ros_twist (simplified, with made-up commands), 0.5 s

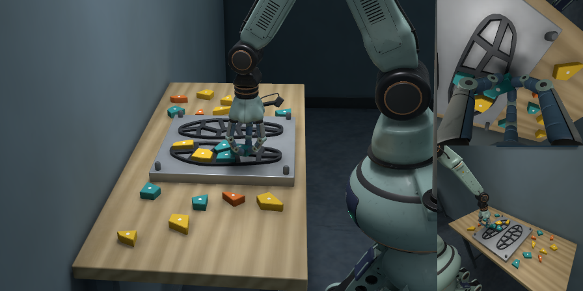R 339 -51 84, 0 1 -100, 4 100 1, 17, tips 0 -22 146, 9 5 142, -14 12 145. Base. Camera 235 1233 784, 12 -87 -47, -99 -12 -4

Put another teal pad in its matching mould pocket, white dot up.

twist: {linear: {x: -0.015, y: -0.137, z: -0.031}, angular: {x: 0.01, y: -0.01, z: 0.65}}
gripper: {position: 0.003}
thumb: {thumb_x: 0.000, thumb_y: -0.005, thumb_z: 0.002}
index: {index_x: 0.014, index_y: 0.007, index_z: 0.008}
middle: {middle_x: -0.007, middle_y: 0.004, middle_z: 0.006}
cmd_vel: {linear: {x: 0.000, y: 0.000}, angular: {z: 0.000}}
